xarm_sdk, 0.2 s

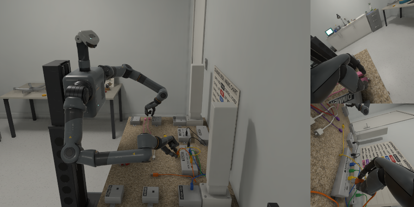R 573 -258 126, 69 -1 -72, 32 90 29, 4, tips 18 32 124, 25 58 125, 6 45 63, -14 43 56. L 397 482 36, -2 13 -99, 99 12 0, 9, tips 17 -29 123, 25 -64 125, 6 -44 75, -13 -40 66. Base. Camera 497 -1399 808, -3 94 -34, 100 3 0
right.set_servo_cartesian([572.7, -257.9, 125.9, 157.8, 38.9, 146.3])
right.set_gripper_position(31)
right.move_thumb(18.4, 31.6, 124.2)
right.move_index(24.5, 58.5, 125.1)
right.move_middle(5.6, 44.8, 63.3)
right.move_ring(-13.6, 43.0, 56.2)
left.set_servo_cartesian([396.5, 482.1, 36.4, -180.0, -7.3, 96.9])
left.set_gripper_position(78)
left.move_thumb(16.6, -28.7, 123.4)
left.move_index(25.1, -64.4, 125.0)
left.move_middle(5.6, -43.8, 74.8)
left.move_ring(-13.1, -40.5, 66.3)
base.move(0.0, 0.0, 0.0)

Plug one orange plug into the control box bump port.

right.set_servo_cartesian([599.2, -257.2, 114.0, 155.0, 45.2, 148.8])
right.set_gripper_position(0)
right.move_thumb(19.4, 41.6, 121.2)
right.move_index(23.5, 47.9, 121.1)
right.move_middle(5.6, 44.8, 63.2)
right.move_ring(-13.4, 42.4, 56.5)
left.set_gripper_position(81)
left.move_thumb(16.7, -28.8, 123.4)
left.move_index(25.7, -64.8, 124.3)
left.move_middle(5.6, -43.7, 74.3)
left.move_ring(-13.2, -40.5, 66.4)
